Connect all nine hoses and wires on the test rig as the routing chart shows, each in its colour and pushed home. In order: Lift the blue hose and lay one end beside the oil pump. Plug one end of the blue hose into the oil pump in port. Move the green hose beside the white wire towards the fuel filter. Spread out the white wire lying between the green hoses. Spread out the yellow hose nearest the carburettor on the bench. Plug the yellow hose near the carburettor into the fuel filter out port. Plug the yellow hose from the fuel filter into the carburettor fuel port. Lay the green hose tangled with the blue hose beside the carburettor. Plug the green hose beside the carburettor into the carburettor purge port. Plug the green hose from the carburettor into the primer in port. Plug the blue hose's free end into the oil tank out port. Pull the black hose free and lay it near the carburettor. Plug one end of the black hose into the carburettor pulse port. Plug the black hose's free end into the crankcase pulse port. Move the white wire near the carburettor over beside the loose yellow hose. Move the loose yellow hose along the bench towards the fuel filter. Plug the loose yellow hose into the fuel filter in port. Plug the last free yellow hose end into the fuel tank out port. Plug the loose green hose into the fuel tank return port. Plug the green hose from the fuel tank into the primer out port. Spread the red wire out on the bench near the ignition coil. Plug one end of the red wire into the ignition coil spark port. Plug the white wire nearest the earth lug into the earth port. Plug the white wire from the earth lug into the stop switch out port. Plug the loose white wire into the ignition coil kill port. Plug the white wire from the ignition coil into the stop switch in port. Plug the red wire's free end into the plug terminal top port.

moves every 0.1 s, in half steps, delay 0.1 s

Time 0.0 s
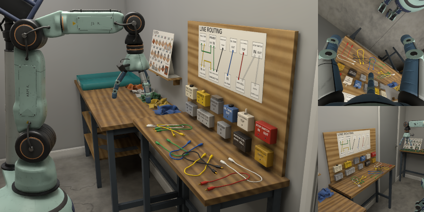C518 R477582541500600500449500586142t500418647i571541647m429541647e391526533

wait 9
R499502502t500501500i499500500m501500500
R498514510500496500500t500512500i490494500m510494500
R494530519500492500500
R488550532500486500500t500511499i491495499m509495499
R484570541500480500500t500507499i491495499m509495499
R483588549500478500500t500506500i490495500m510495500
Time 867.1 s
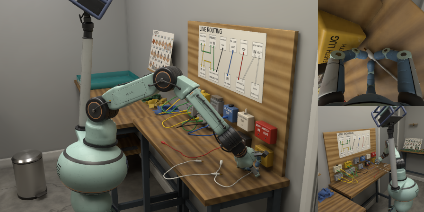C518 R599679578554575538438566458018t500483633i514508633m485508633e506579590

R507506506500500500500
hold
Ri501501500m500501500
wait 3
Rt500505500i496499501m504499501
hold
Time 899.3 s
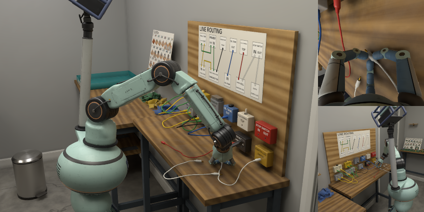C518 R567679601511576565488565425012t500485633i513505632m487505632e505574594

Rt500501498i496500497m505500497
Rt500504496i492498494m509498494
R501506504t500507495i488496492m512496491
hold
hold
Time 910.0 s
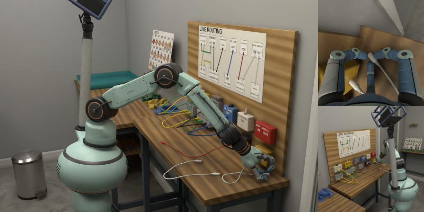C518 R608679568566575504425566496017t500484632i515507632m485507632e508577597

Rt500504500i496499500m504499500
Ri496499500m504499500
Rt500500499i498501499m502500499
Rt500503498i494498497m506498497
Rt500506496i490496493m511496493
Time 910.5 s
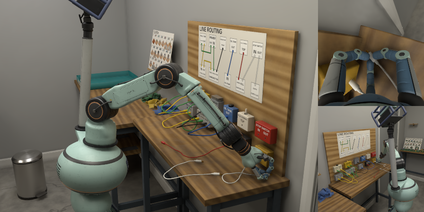C518 R608679568566575503425566496011t500488632i513506632m487505632e508577597

R502504500t500508496i487495492m513495492
Rm513496492
hold
Ri486495491m514496491
Ri487496492m513496492
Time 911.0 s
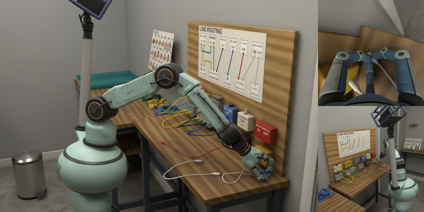C518 R608679568566575503425566496005t500494628i513504632m488503633e508577597

R501502502501500496500m513497492
R500500502503500488500t500501501i489497493m512497493
R500498500502500482500t500500501i489498494m511498494
R500498498501500480500i490499495m510499495
R498496500499500477500t500499502i492499496m508499496
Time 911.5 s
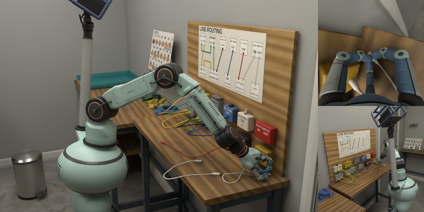C518 R609679568572569504431572497005t500495628i513503633m488503633e507577596

R498494500500500475500t500498502i493500497m507500496
R499492498501500480500t500498502i494501497m506501497
R499490498t500498502i494501498
R500484500500500500500t500496502i496502499m503502499
R500500500500500500500m503503499
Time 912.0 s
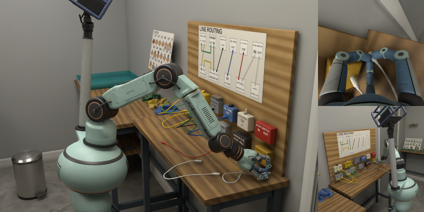C518 R608677567582557504443582497006t500493631i513504633m488503633e507577595

Ri495501498m504503498
Rm505502498
R500500500i494500498
Ri494500497m506500497
Rm507500497
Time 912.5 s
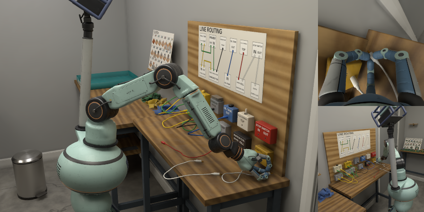C518 R608677567582557504443582497010t500489632i512507634m487507634e507577595

Ri493499496m508500496
R500502500499500504500
R500504502499500512500i492498495m509499495
R501504502499500520500
R502504500501500523500i491498494m510499494
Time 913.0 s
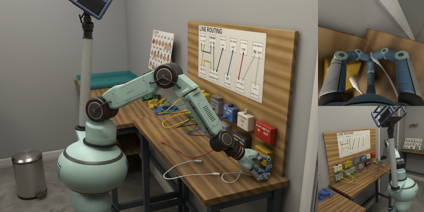C518 R608678568578562504438578497010t500489632i512506634m487507634e507576595

R502502500499500522500m510498494
R502504500499500522500i490499494m511498493
R500504500498500516500
Ri489500494m512497493
R500502500499500504500i489501495
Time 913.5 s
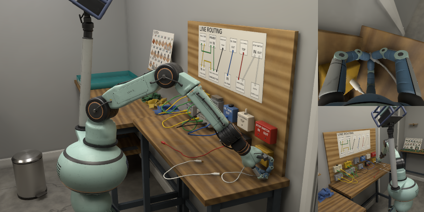C518 R608679568566575503425566496009t500489632i512504633m488507634e507576597

Ri489502495
R500502500i489502495m513497492
Rm513496491
Ri489503496m514496491
Rt500491501i497509497m506500492
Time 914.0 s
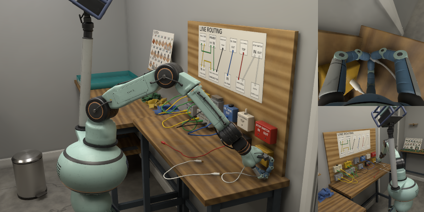C518 R608679568565576503424565496008t500489632i511502632m488507634e508576597

R500500500t500490500i499511497m505501491
Rt500492500i500512497m503501491
R500498500i499509498m503501494
Ri499506498m501502497
Ri499505499m499503500
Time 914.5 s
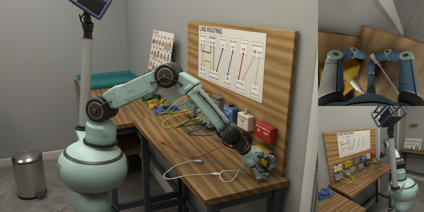C518 R608678568565576503424565496019t500480632i514513630m489508627e507576597

Ri499504500m498503502
Ri500504501m497502503
Ri501503502m497502504
Rm496501504
Ri502502503m496501504
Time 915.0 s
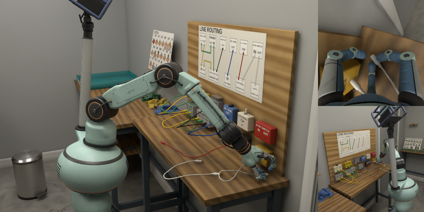C518 R608678568565576503424565495023t500479633i514514630m486511630e507576597

Ri503501503
Rm497500502
R498502500i503500503
R496500499i504500503m498499501
R494500499i504499502
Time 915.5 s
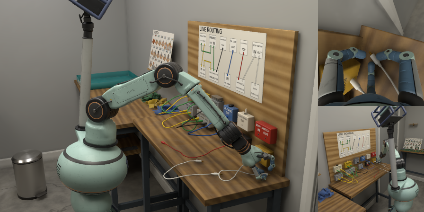C518 R608678568565576503424565496025t500479633i515513632m482511633e507576597

R492500498i504498501
R490500498
Rm500500499
Ri500499499
Ri499500499
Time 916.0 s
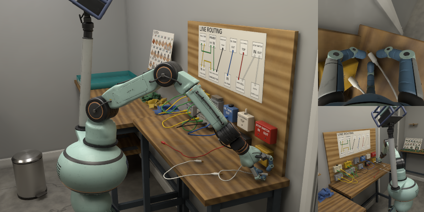C518 R606678567565576503424565496026t500479633i519511633m482510633e507575597

hold
Rm500501500
Ri499500500
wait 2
R500504502500506498500
R499506504502512499500
R499506506502512500500
R499508506500512500500m500501500
hold
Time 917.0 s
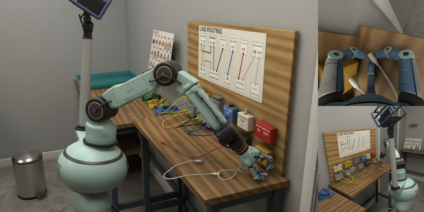C518 R606679568566575500425566501025t500479633i518509633m483510632e507574598

Ri499502500m499501501
Rt500505500i495499500m503499501
hold
Rt500505500i495499500m503499501
Rt500504500i495499500m504499501
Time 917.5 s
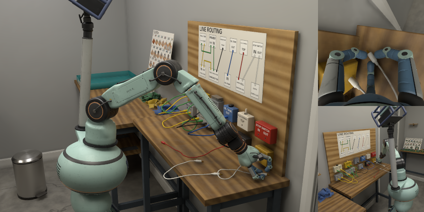C518 R605679568566575498425566503018t500483633i516507633m485508632e507574599

Rt500504500i495499500m504499501
Rt500504500m504498500
Rt500502499i496499498m504499498
Rt500505497i491497494m508496494
Rt500507495i486494491m513494491
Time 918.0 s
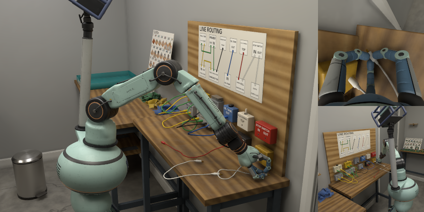C518 R605679568566575498425566503010t500489632i513505633m487506633e507574599

Rt500507495i486495490
R503502503501500496500t500505497m514495491
R501500502500500490500i486496491
R500498500498502483500t500501500m513497492
R500498500499502479500t500500501i488497492m511497493
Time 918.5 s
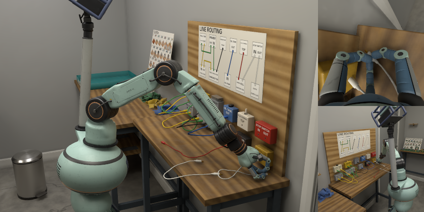C518 R606679568568573498427568503005t500495628i513503633m488503633e507574599

R500496500499500477500t500499502i489498494m510498495
R498494500498500475500t500498502i490499494m509499495
R498492500499500479500t500498502i491500495m508499496
R500490500t500498503i492500497m507500497
R502484500500500500500t500498502i493501497m506501497
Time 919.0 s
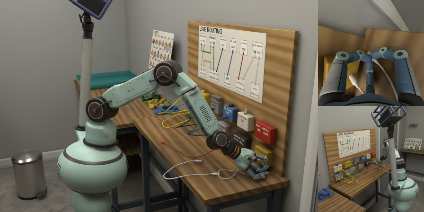C518 R606678568580559497441581503005t500494629i513502633m488503633e506574598

R502478500499500506500t500496502i497502499m503502499
R500500500500500500500t500497502i496503499m504502499
Ri496503498
Ri495503498m505501498
Ri495502497m506500497
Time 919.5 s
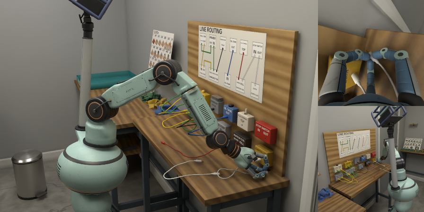C518 R606676568581558497442581503009t500489633i512505634m488506634e506573598

Ri494501497
Ri493500496m506499496
Ri493499496m507499496
Ri492498495
Rm508499496
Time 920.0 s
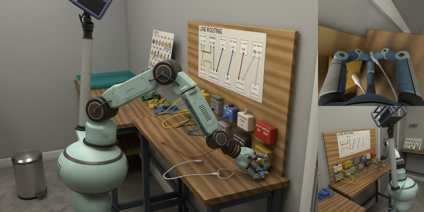C518 R606676568581558497442582503010t500489633i513508635m488506634e506573598

R498498500500498500500i491497494m508499495
R492486498500492500500i490497494m509499495
R487474495500486500500m509499495
R479460493500482500500i489496493m510499495
R477452494500478500500m510499494
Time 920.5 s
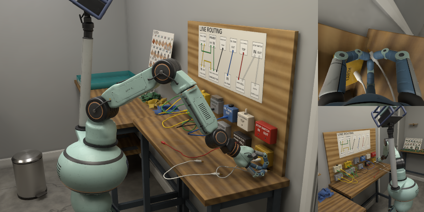C518 R605673568582558502442582499010t500489633i513508634m488506634e504571596

R479448495500478500500i488495492
R480450499500478500500m511500494
R481448504500480500500i487495491
R481446510500482498500i487494491m511502495
R485448513501484496500i487494490m511503495
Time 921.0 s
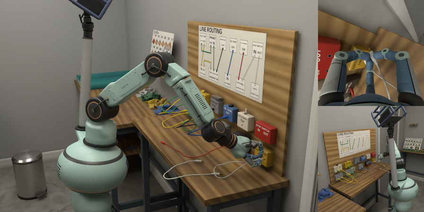C518 R599661568580558516443582489009t500489633i512508634m489503632e497563594

R487452513503486497500i486493490
R487454513503488497500i486493489m511504495
R486452515500488498500i485492489
R495460519500488498500i485492488m512505495
R507470522500488498500i484492488
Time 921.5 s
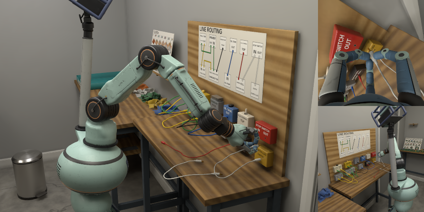C518 R594646572579555527448583482009t500489633i512508634m489503632e491556595

R519484517i484491487
R522494511m513506496
R515500506i483491486
Rm513507496
R500500500i482490485m514507494
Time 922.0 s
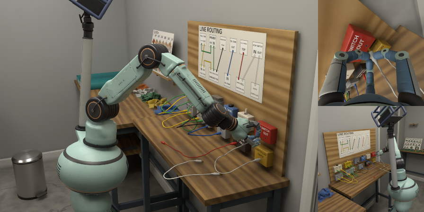C518 R598642576578554532450584479009t500489633i512508634m489503633e492556596

Rm515507493
Ri487497490m514501491
Rt500501499i502502502m498497500
Ri509506508m493494502
Ri510506509
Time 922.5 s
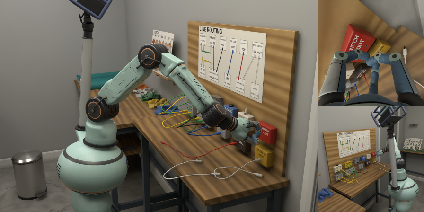C518 R598642576578554532450584479002t500488634i498498622m499513630e492556596

R498500500498498500500t500495499i515509508m491498501
R491502496490490500500t500488500i518510505m487504500
R481506491476480496500m487504500
R469510482461466493500t500493500i508505501m491503500
R460512478447454491500
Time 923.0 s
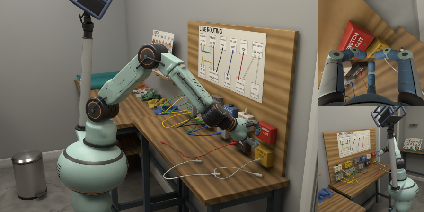C518 R596642575576556533453582468026t500478633i518510632m483512632e491556596

R457512475439444489500
R459512476437436487500
R468512480437432487500
R479514483436428485500
R495514488436422483500
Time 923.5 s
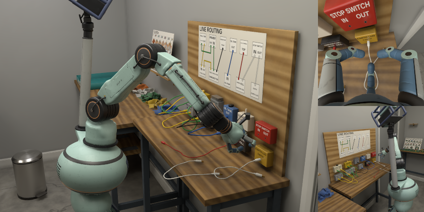C518 R586646569566566536488556418032t500476633i521512632m479512632e489555592

R506514491438418483500
R512514495438418483500
R514514495441416482500
R514512495445414483500
R514512495446412485500
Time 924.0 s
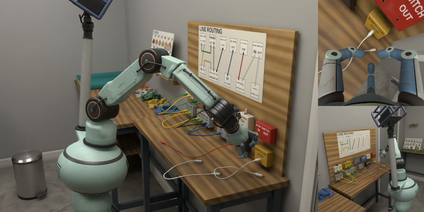C518 R586650567549580536566494425032t500476633i521512632m479512632e493561591

R514512495446412485500
R513514497448410485500
R519512498449408488500
R525514500451408490500
R533514502453406491500
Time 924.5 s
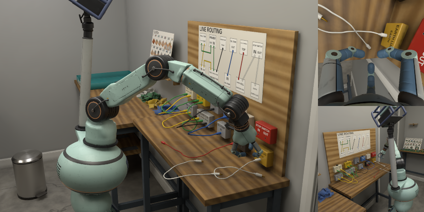C518 R589654565532590528593464510032t500476633i521512632m479512632e500568591

R536516505454408493500
R539516507458412494500
R537514507464424497500
R530510505474446498500
R517506504484466498500
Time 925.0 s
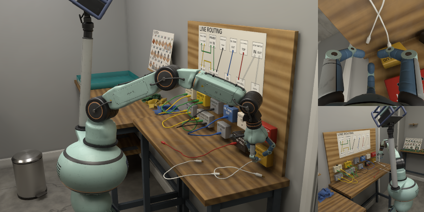C518 R597658566521597513553477582032t500476633i521512632m479512632e508580595

R508502502492484498500
R502500500496496499500
hold
R500500500500500500500
hold
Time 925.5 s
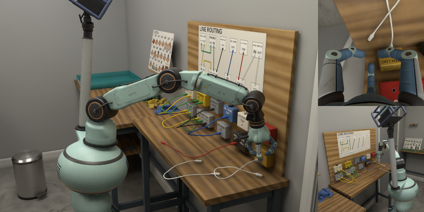C518 R601659566520598507533487594032t500476633i521512632m479512632e510582596

hold
R500502502
R501516504500502502500
R501530504499502506500
R499546506498502508500
R497556505498502508500
R497558505498502508500
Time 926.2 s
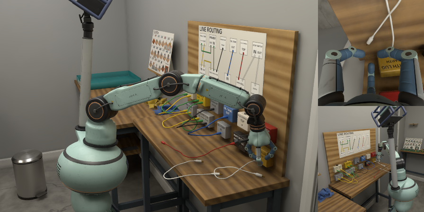C518 R601663567517598506534488593032t500476633i521512632m479512632e512586596

R497554503499502506500
R499546504497502503500
R500536502
R500526500
R500522500
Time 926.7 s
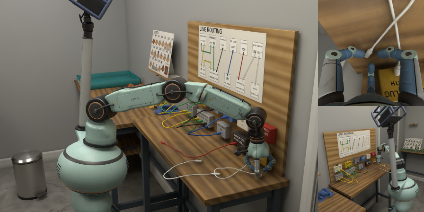C518 R600678568512599504536492593032t500476633i521512632m479512632e515593597

R500514500
hold
Rt500507500i495497500m505497500
Rt500504500i497498500m504498500
Rt500503499i496498498m504498498
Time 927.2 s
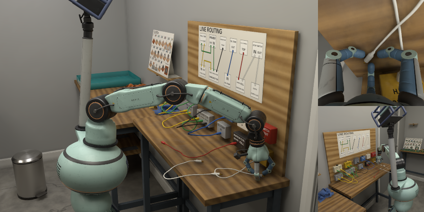C518 R600681568512599504536492593030t500478633i520512633m480512632e515594596

Rt500505497i493496495m507496495
Rt500508496i489494493m510494493
hold
Rt500506498i493496497m506496497
Rt500506497m505495497
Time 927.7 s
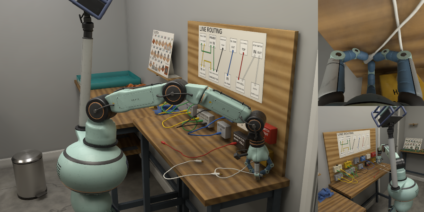C518 R600681568512599504536492593013t500485630i512507628m488508628e515594596

Rt500507497i494495497m505495498
Rt500508496m506495497
Ri493495496
hold
Rt500508496i492494495m505493496
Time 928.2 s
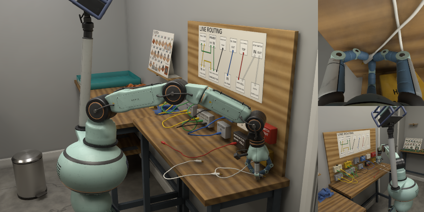C518 R600681568512599504536492593010t500485631i510507630m491508629e515594596

hold
hold
Rt500509495m506493494
R500494500
R497484497
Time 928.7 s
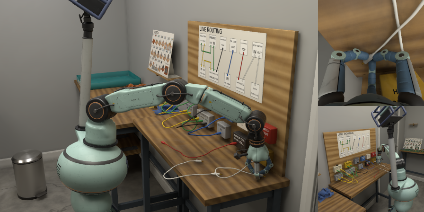C518 R600681568512599504536492593009t500486632i510507631m492508630e515594597

R490472498500496500500
R484466500500490500500
R477462503498482500500
R470462505496474501500
R465464510496466501500
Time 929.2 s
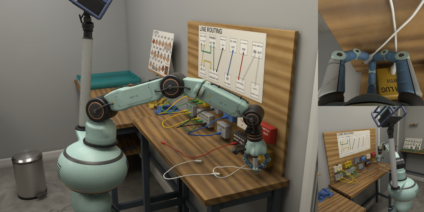C518 R597675568512599504531492595009t500486632i510507631m492509630e512586597

R463468518498462501500m505493495
R467476525496460501500
R471484534496458501500
R474492541495456503500
R475496543495456503500
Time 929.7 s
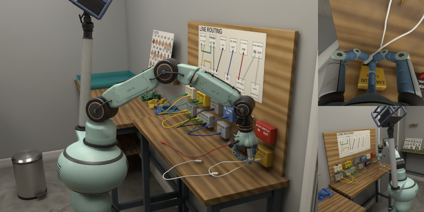C518 R587666573511599504494497600009t500486632i510508631m492509630e506571602

R475500543495456503500
R475500545495454503500
R477504546495456503500
R480510549497458503500
R482518547497460503500
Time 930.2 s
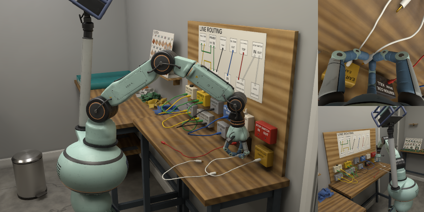C518 R581666584507600503457500590009t500486632i509508631m492509630e503564609

R485524544497464503500
R488528542497466505500
R490532541497470505500
R491532537497474505500
R492534533499476504500
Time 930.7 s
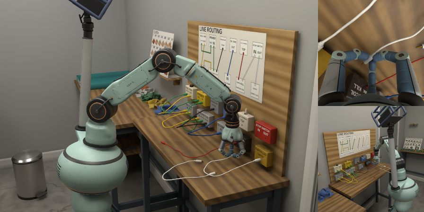C518 R576673598502600501426501568009t500486632i509507631m492509630e504564615

R494530523500482502500
R497526512
R499518504
R500508500500500500500
hold
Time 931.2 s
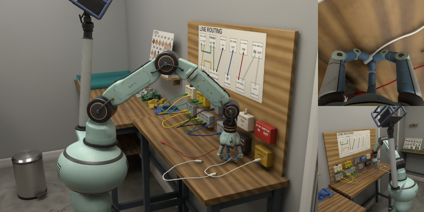C518 R575681603500600500418500558009t500486632i509507631m492509630e506567617

R500500500
hold
Rt500507496i495495495m504494496
Rt500500499i501499499m498498500
Rt500492501i509503502m490502502
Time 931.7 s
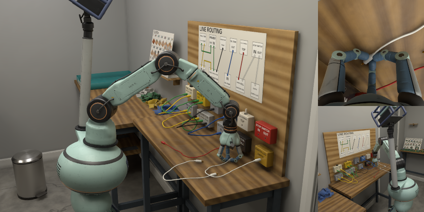C518 R575681603500600500418500557009t500486632i509507631m492509630e506567617

Rt500490501i512505502m488504502
Rt500490501i512505502m488504502
Rt500495500i506503501m494503501
Rt500499500
hold
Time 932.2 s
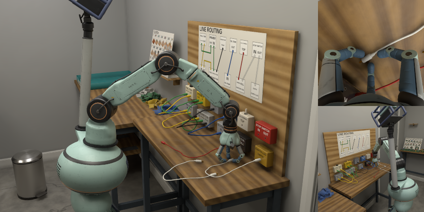C518 R575681603500600500418500557033t500475632i521512633m479512633e506567617

R500492500
R500480500
R498466500
R498454500
R500454500
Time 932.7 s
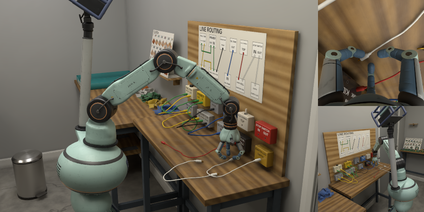C518 R575677603500600500418500557033t500476633i521512633m479512633e505564617

R500464502
R500478500
R500490500
hold
hold
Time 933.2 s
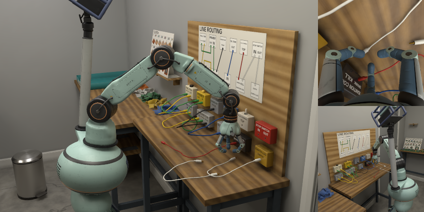C518 R575668603500600500418500557033t500476633i521512633m479512633e502561618

hold
hold
R496494499493494496500t500502499i498499499m501499499
R492486498483488492500t500505498i495497497m505497497
R484476496475480486500t500502499i498499499m501499499
R479470495470472480500t500503499i496497498m505497498
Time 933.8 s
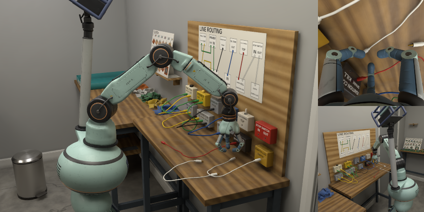C518 R574667603503600495416506554029t500478632i520511632m480512632e500558620

R477466494469464476500t500505498i493496497m507496497
R479470495469458474500t500499501i500500501m500500501
R483478496476456474500t500502499i497498499m503498499
R486486497481456475500t500498502i503502503m497502503
R490492498487456476500
